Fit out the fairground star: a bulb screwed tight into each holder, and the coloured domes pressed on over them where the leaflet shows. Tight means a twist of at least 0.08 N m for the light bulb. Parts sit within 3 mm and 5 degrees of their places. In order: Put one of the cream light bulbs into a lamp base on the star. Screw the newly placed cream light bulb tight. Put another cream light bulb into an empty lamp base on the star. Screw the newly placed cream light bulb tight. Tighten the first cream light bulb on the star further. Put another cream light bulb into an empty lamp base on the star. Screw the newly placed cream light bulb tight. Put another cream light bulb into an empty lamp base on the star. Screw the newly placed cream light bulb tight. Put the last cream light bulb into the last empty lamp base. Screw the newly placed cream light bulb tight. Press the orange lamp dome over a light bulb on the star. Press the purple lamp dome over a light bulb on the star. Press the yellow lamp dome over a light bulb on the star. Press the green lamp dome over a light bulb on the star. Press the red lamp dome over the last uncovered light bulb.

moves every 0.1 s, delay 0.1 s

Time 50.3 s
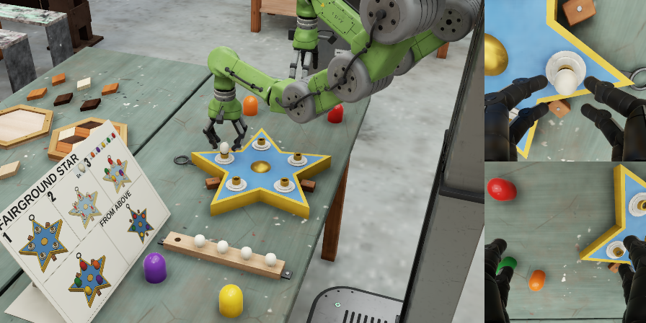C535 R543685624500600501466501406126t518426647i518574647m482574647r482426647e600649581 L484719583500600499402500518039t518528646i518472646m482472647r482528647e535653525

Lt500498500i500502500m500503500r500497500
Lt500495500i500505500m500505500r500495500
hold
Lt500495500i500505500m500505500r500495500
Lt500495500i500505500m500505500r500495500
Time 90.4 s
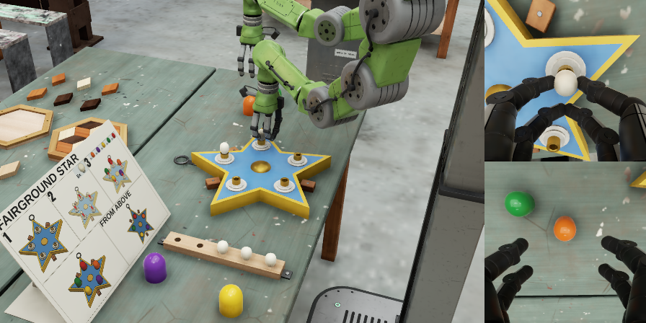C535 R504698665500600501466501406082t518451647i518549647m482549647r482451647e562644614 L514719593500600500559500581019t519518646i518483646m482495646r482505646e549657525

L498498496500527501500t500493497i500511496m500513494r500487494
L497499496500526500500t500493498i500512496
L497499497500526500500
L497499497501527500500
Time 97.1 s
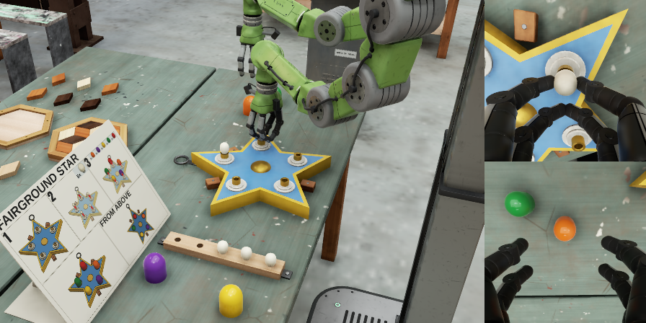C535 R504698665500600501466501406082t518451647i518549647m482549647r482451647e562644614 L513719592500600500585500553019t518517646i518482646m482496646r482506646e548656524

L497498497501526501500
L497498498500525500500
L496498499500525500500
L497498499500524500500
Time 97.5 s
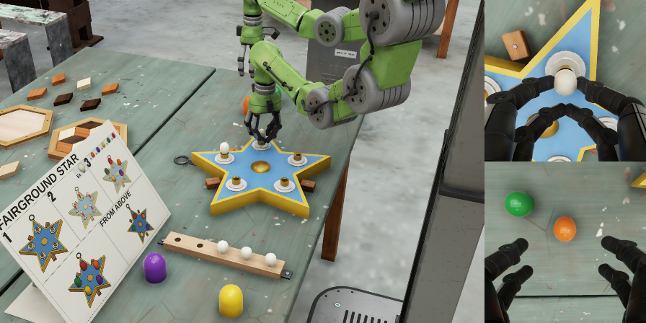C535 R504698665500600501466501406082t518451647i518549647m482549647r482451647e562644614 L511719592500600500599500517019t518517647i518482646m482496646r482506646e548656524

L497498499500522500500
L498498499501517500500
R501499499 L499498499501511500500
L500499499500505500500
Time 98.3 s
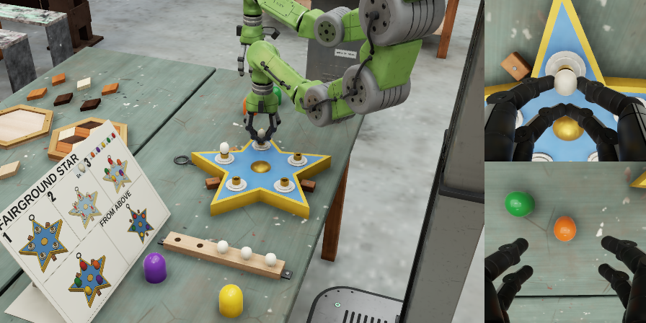C535 R504698665500600501466501406082t518451647i518549647m482549647r482451647e562644614 L510719592500600500599500489019t518518647i518482647m482496646r482506646e547655524

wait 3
Lt500490496i500515495m500514493r500487494
Lt501500500i500501500m500501500r500499500
Lt500501500i500499500m500499500r500501500
L501498499t500501500i500499500m500498500r500501500
Lt500501499i500498499m500498499r500501499
Lt500502499i500498499m500498499r500502499
Lt500509500i500491500m500488500r500513500
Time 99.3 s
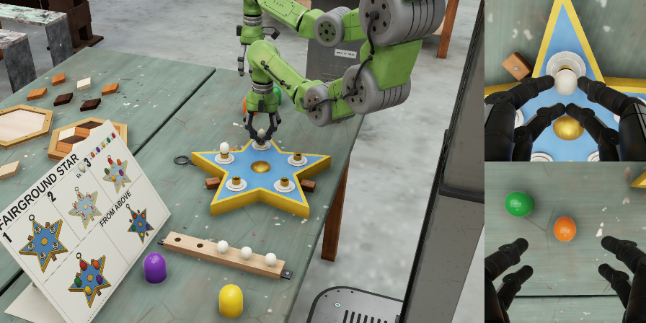C535 R504698665500600501466501406082t518451647i518549647m482549647r482451647e562644614 L510719592499600500599501489024t518520647i518480646m482493646r482508646e547655524

Lt500511500i500489500m500480500r500519500
Lt500507501i500492501r500517501
Lt500501500i500497500m500488500
Li500501500
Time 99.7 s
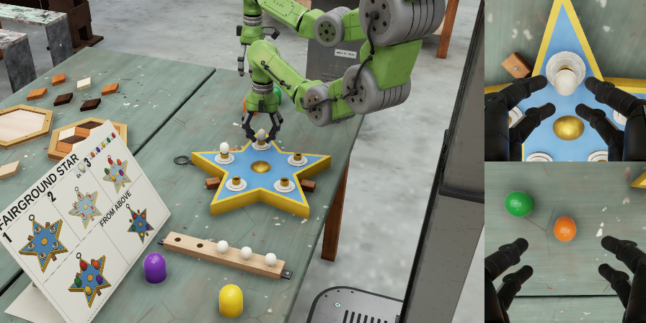C535 R504698665500600501466501406082t518451647i518549647m482549647r482451647e562644614 L510719592499600500599501489043t518530647i518470647m482476646r482525646e547655524

Li500502500
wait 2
L500499499
L500499499500499500500
L501499499500495500500
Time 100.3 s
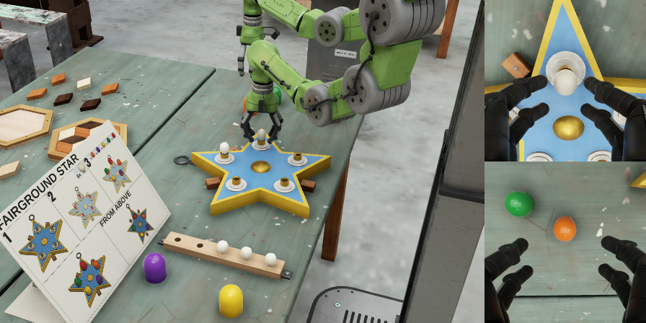C535 R504698665500600501466501406082t518451647i518549647m482549647r482451647e562644614 L509719592500600500599500489040t518528647i518472647m482473646r482527647e547655524

L502499499500490500500
L504499499501481500500
L506499499501471500500
L507499500500464500500
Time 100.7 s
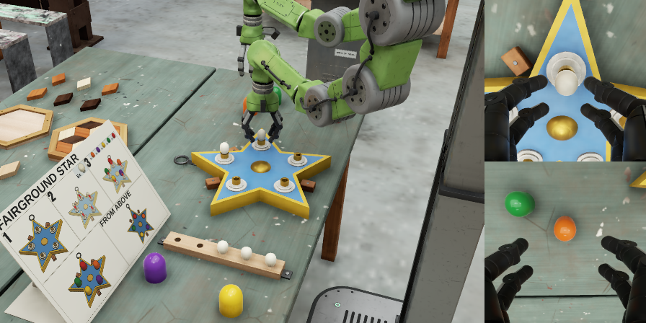C535 R504698665500600501466501406082t518451647i518549647m482549647r482451647e562644614 L511719592500600500599500511040t518528647i518472647m482473646r482527647e548656524

L506499501500460500500
L506500502500458500500
L506500503500457500500
L505499504500457500500
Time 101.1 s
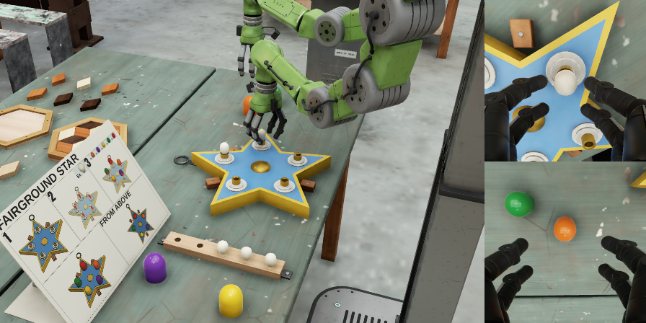C535 R504698665500600501466501406082t518451647i518549647m482549647r482451647e562644614 L513719593500600500575500566040t518528647i518472647m482473646r482527647e548657525

L504499504500457500500
L503499505501457500500
L503500505501457500500
L501499505500457500500
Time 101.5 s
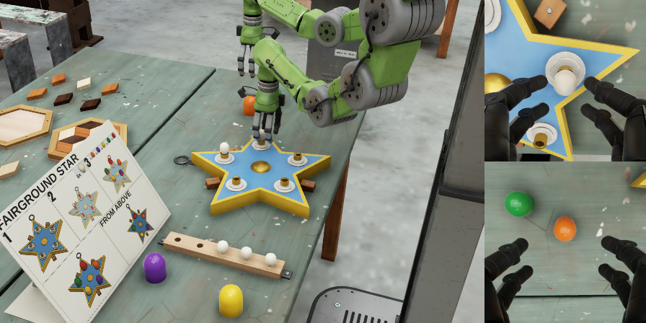C535 R504698665500600501466501406082t518451647i518549647m482549647r482451647e562644614 L515719596500600500511500599040t518528647i518472647m482473646r482527647e548657526

L500499505500457500500
L499499505500457500500
L498499505500458500500
L497499504500461500500
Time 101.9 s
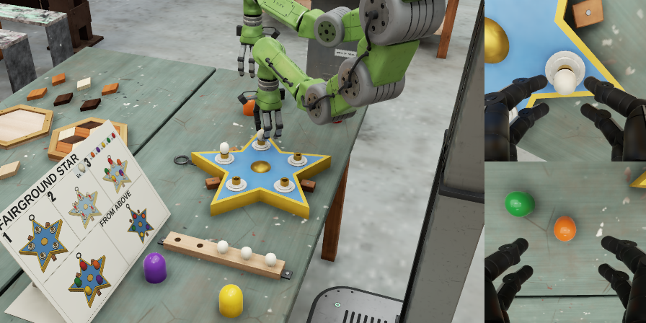C535 R504698665500600501466501406082t518451647i518549647m482549647r482451647e562644614 L515719599500600500455500589040t518528647i518472647m482473646r482527647e547656529

L498499502500467500500
L498498501500477501500
L499499500500486500500
L500499499500493500500
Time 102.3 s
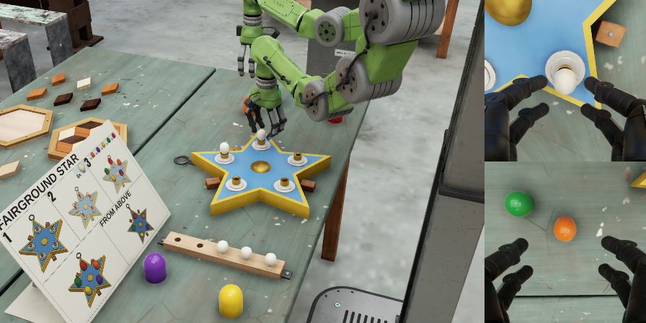C535 R504698665500600501466501406082t518451647i518549647m482549647r482451647e562644614 L513719600500600499422500562040t518528647i518472647m482473646r482527647e547655530

hold
L501499499
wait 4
L501500499
hold
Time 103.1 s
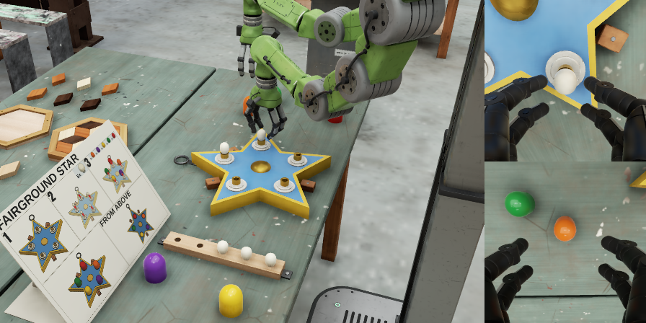C535 R504698665500600501466501406082t518451647i518549647m482549647r482451647e562644614 L513719600500600499419500559040t518528647i518472647m482473646r482527647e547655531

hold
hold
Lt500495500i500505500m500504500r500495500
hold
Lt500495500i500505500r500495500
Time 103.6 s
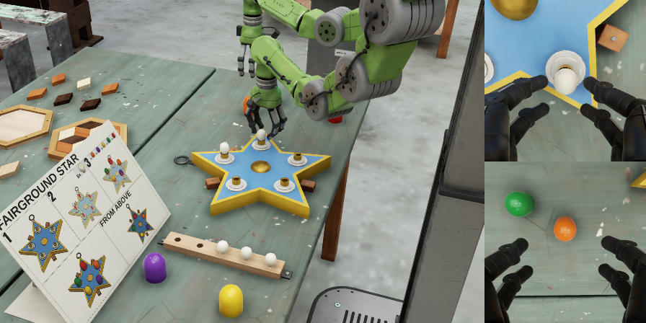C535 R504698665500600501466501406082t518451647i518549647m482549647r482451647e562644614 L513719600500600499419500559033t518525647i518475647m482475646r482524647e547655531

Lt500495500i500505500m500504500r500495500
Lt500495500i500505500m500504500r500495500
Lt500495500i500505500m500504500r500495500
Lt500495500i500505500m500504500r500495500
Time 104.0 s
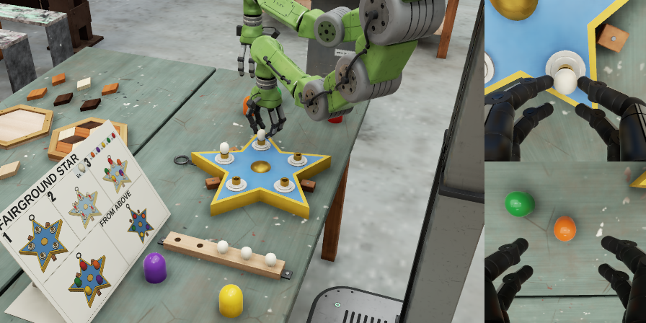C535 R504698665500600501466501406082t518451647i518549647m482549647r482451647e562644614 L513719600500600499419500559023t518519647i518480647m482480646r482518647e547655531

Lt501500500i500501500m500504501r500495500
Lm500504501r500495500
Lm500504500r500495500
L501500498501501500500m500506500r500495500
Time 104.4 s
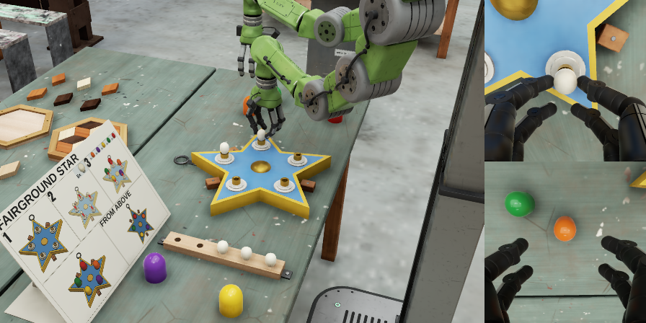C535 R504698665500600501466501406082t518451647i518549647m482549647r482451647e562644614 L514719600500600499419500559024t519520647i518480647m482484647r482513647e547655531

L501500498501503500500m500506500r500495500
L501499498500506500500m500505500r500495500
L501499497500509500500t499499500m500506500r500494500
L502499497500514500500m500506500r500495500
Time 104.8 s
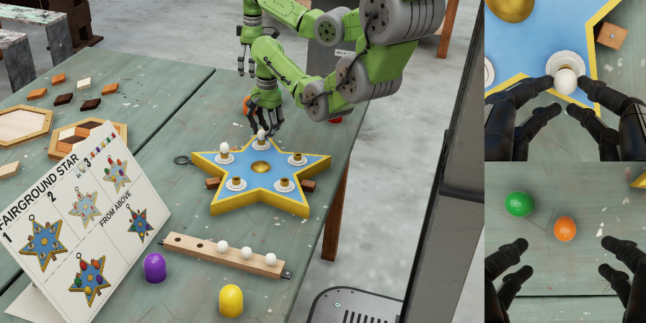C535 R504698665500600501466501406082t518451647i518549647m482549647r482451647e562644614 L514719600500600500425500566024t519520647i518480647m482490647r482508647e547656530

L503499497500518500500m500506500
L503499496500521500500t500495498i500508497m500506497r500494497
L503499496500524500500t500487495i500518493m500515491r500484491
L503499495500526500500t500481492i500527488m500524485r500475485
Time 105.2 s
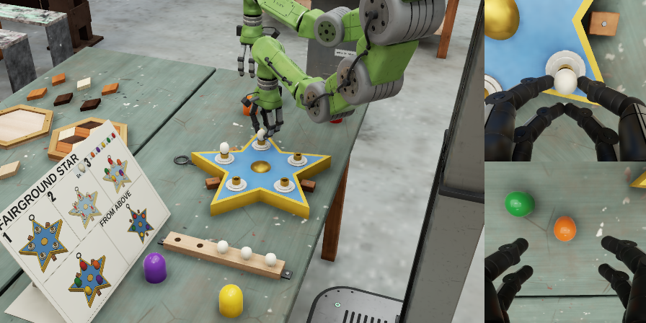C535 R504698665500600501466501406082t518451647i518549647m482549647r482451647e562644614 L515719599500600500449500586021t518518646i518481646m482493646r482505646e548656529

L502499495500527500500t500480492i500528487m500525485r500474484
L501499495500527500500m500525485
L501499494500527500500i500528487
L501499494500526500500
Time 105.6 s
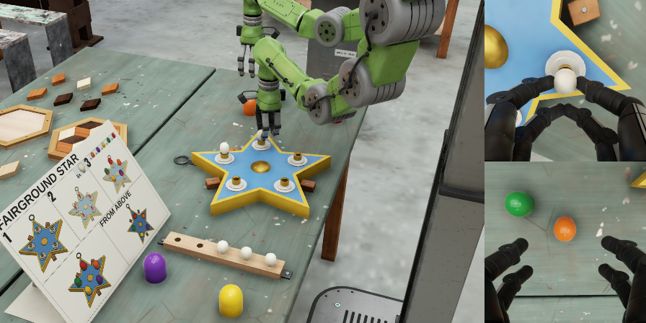C535 R504698665500600501466501406082t518451647i518549647m482549647r482451647e562644614 L515719597500600500488500599019t518517646i518482646m482494646r482504646e548657527

L500499495500526500500
L499499495500527500500
L499500495500527500500
L499500495501527500500
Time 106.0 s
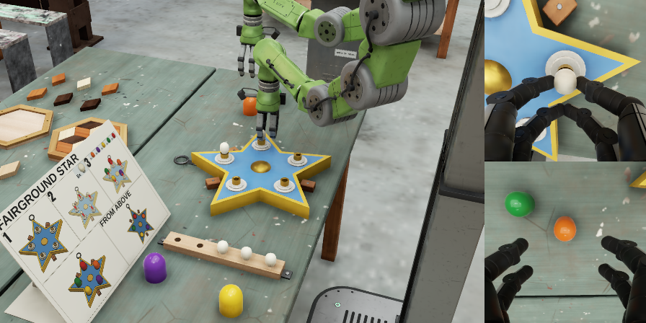C535 R504698665500600501466501406082t518451647i518549647m482549647r482451647e562644614 L515719595500600499529500596019t518517646i518482646m482494646r482504646e548657526

L498499495501526500500
L498499495500526501500
L497499496500527501500
L497499496500527500500
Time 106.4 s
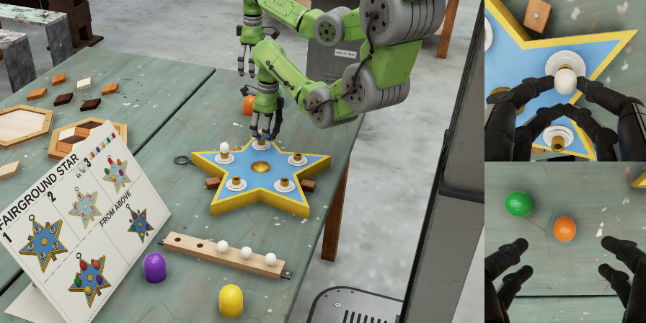C535 R504698665500600501466501406082t518451647i518549647m482549647r482451647e562644614 L514719593500600500564500577019t518517646i518482646m482494646r482504646e549657524

L497499496500526500500
L496499497500527500500
L496499497500527500500
L496499498500527500500
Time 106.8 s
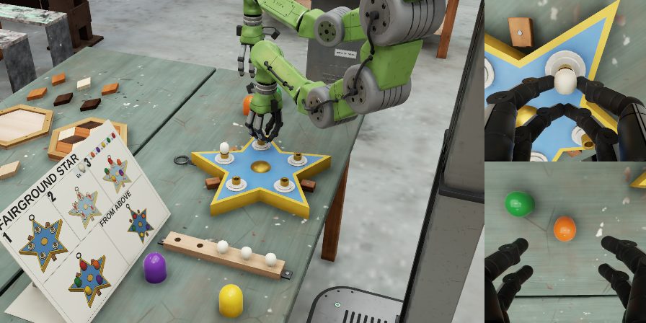C535 R504698665500600501466501406082t518451647i518549647m482549647r482451647e562644614 L512719592500600500589500545019t518517646i518482646m482494646r482504646e548656524

L496499498500527500500
L496499498500525501500
L497499499500522501500
L497499499500519500500
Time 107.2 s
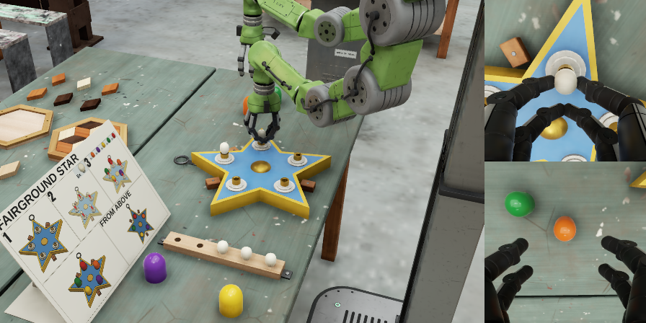C535 R504698665500600501466501406082t518451647i518549647m482549647r482451647e562644614 L511719592500600500600500508018t518517646i518482646m482494646r482504646e548655524

L498499500501515500500t500481491i499527487
L499499500501511500500i499527487
L499499500500507500500i499527487
L500499500500504500500i499527487
